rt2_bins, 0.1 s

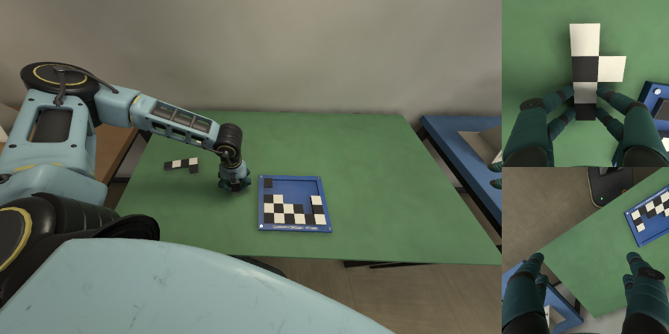R 373 -363 323, 0 1 -100, 22 97 0, 112, tips 19 -66 131, 19 66 131, -19 66 131, -19 -66 131. L 363 177 19, 0 0 -100, 45 -89 0, 27, tips 19 21 130, 19 -22 131, -19 -21 131, -19 22 131. Base. Head 21 56. Camera 119 24 549, 52 20 -83, 35 -94 0

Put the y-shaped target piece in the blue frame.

0 128 128 128 128 128 128 0 128 128 128 128 128 128 128 128 128 128 128 128 128 128 136 128 128 128 227 128 128 128 128 128 128 128 128 128 128 128 128 128 128 128 128 128
